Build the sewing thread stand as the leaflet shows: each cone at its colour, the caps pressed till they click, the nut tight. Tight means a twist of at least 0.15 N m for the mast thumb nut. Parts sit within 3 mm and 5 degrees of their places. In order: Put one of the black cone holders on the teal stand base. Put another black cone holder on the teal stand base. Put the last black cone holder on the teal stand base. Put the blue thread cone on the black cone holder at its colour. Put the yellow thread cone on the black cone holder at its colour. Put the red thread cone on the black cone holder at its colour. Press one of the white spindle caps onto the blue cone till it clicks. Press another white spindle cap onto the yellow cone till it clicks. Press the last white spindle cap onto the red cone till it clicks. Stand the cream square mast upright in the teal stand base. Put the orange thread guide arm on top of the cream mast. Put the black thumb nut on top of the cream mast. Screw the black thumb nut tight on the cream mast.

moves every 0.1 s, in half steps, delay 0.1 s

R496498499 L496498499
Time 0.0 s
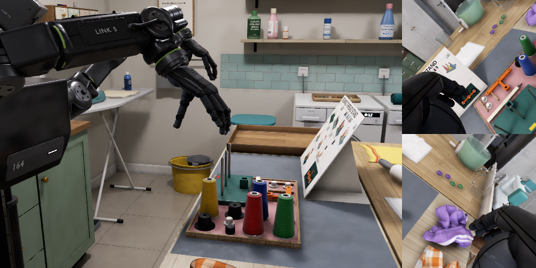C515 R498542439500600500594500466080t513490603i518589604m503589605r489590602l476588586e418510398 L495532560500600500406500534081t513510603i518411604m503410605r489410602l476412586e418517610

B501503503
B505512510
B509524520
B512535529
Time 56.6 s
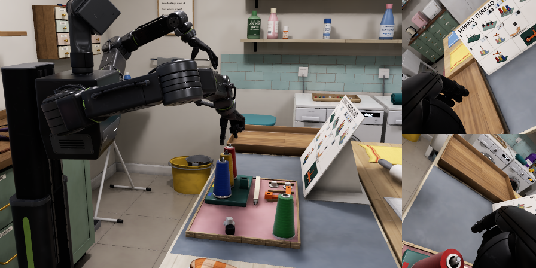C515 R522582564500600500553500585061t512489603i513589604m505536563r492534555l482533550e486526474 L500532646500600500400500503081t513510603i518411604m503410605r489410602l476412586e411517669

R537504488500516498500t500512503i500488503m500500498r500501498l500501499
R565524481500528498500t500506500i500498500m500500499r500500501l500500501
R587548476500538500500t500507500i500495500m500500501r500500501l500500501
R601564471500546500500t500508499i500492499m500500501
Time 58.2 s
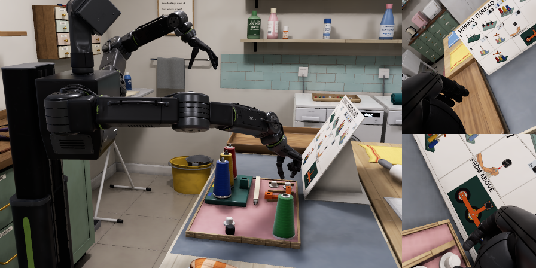C515 R568610552500600500595500532009t513524604i514553604m505537561r492534554l482533549e491547495 L500532646500600500400500503081t513510603i518411604m503410605r489410602l476412586e411517669

R498502498
R498512498500502498500
R499524496
R499532496
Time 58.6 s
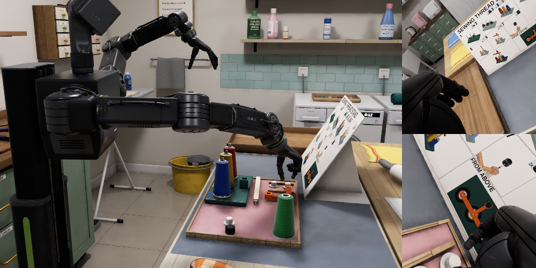C515 R568611552500600500595500531014t513520605i513558605m505536562r492534555l482533550e491548495 L500532646500600500400500503081t513510603i518411604m503410605r489410602l476412586e411517669

R499530496t500505499i500498500
R498522498t500507499i500496500
R497512497t500506500
Ri500496500
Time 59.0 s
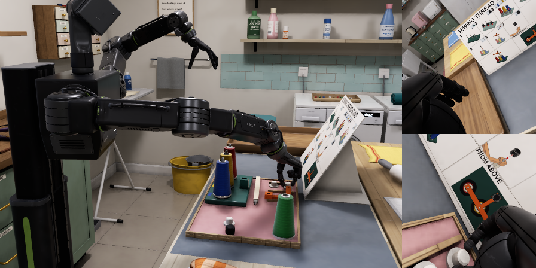C515 R569616552501600500595499531010t513524604i513557605m505536562r492534555l482533550e491551496 L500532646500600500400500503081t513510603i518411604m503410605r489410602l476412586e411517669

R497500497t499503500i500496500
Rt499504500i500497500
Rt500501500i500499500
Rt501504499i501495499l501500499
R497496497t501509497i502490497m500500498r500500497l501500498
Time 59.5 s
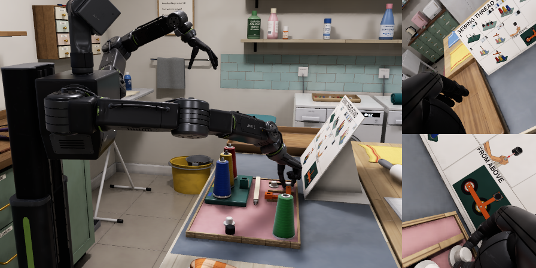C515 R568616552501600500595499531006t513527605i513555606m505536562r492534555l482533550e491551496 L500532646500600500400500503081t513510603i518411604m503410605r489410602l476412586e411517669

R495480497m500500497
R485458493500496500500i501489497l501500498e502464482 Le502500500
R463438484500490500500t501509497m500500497r500500498l501500498
R435430471500482500500r500500498
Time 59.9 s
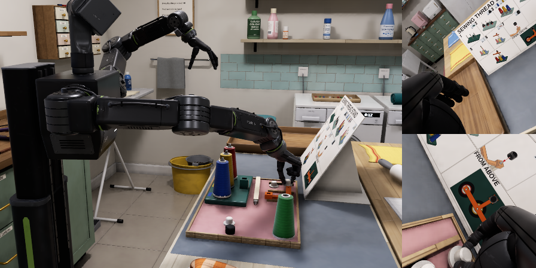C515 R567612551501600500595499532005t513527604i513554605m505536559r492534553l483533548e491549495 L500532646500600500400500503081t513510603i518411604m503410605r489410602l476412586e411517669

R412430461500478500500m500500497r500500498l500500498
R401432454500474502500
R398438453500472502500m500500497r500500498l500500498e469442399
R397440455500472502500e462448404
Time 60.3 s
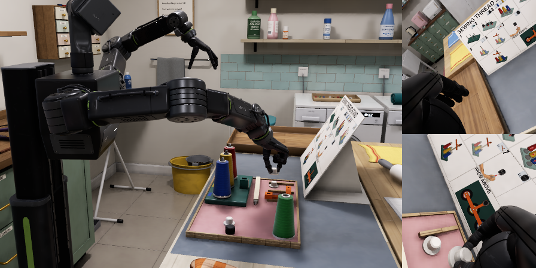C515 R553601545502600500590498544005t513527604i513554606m505536556r492534550l482533546e489537478 L500532646500600500400500503081t513510603i518411604m503410605r489410602l476412586e411517669

R397440455500472502500e456452409
R398438453499472504500m500501499r500501498l500501499e452458412
R398438453499470504500e447464415
R398440453501470504500e442468418
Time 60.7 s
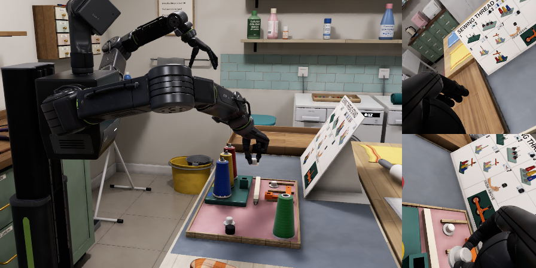C515 R536590537502600500582499558005t513527604i513554606m505537554r492534548l482533544e482528462 L500532646500600500400500503081t513510603i518411604m503410605r489410602l476412586e411518669

R399442456502472502500
R403448456500474502500
R422470465500478502500m500501499r500501499l500501499
R444494474500484502500
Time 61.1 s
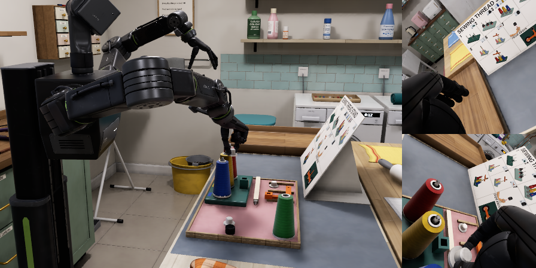C515 R520581530502600500571498570006t513527604i513554606m505537553r492534548l482534544e472523448 L500532646500600500400500503081t513510603i518411604m503410605r489410602l476412586e411518669

R468506485
hold
R494502499500498502500
R496500499
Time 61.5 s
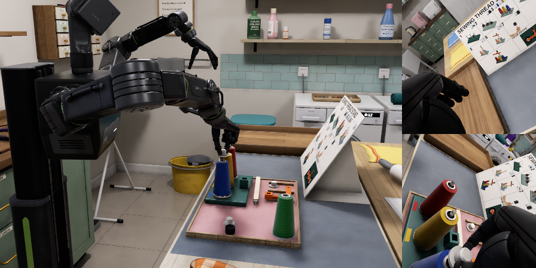C515 R514581527501600500567499574006t513527604i513554606m505538553r492535547l482535543e467524443 L500532646500600500400500503081t513510603i518411604m503410605r489410602l476412586e411517669

hold
hold
hold
R497504497501500496500
R497508497504500493500
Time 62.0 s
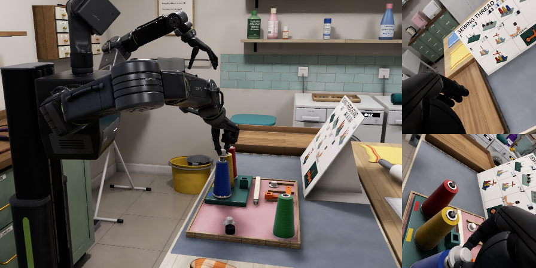C515 R514582527501600500567500574006t513527604i513554606m505538553r492535547l482535543e468524443 L500532646500600500400500503081t513510603i518411604m503410605r489410602l476412586e411517669

R495512497
R497512497
R497510497
hold
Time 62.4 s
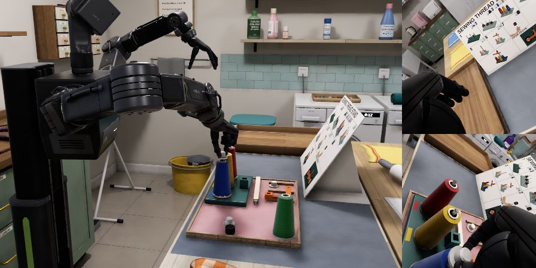C515 R514583527504600502567496574006t513527604i513554606m505538553r492535547l482535543e467525442 L500532646500600500400500503081t513510603i518411604m503410605r489410602l476412586e411518669

hold
hold
hold
R498502500
R498506500
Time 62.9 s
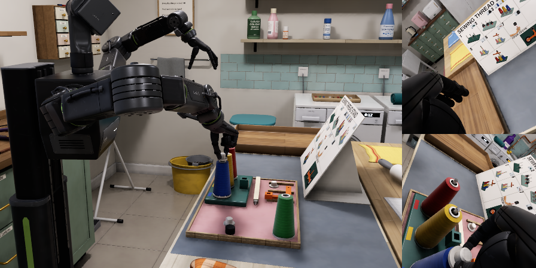C515 R514584527504600502567496574006t512527604i513554606m505538553r492535547l482535543e467526441 L500532646500600500400500503081t513510603i518411604m503410605r489410602l476412586e411518669

R498510500498500498500t502509498r499501500
R498512498
R498514498
R498516498
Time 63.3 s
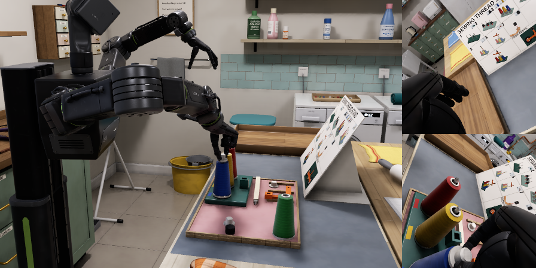C515 R514585527505600501567496574006t513527604i513554606m505538553r491536547l482535543e468526442 L500532646500600500400500503081t513510603i518411604m503410605r489410602l476412586e411517669

R498516500
hold
R500500498
R498500498
hold
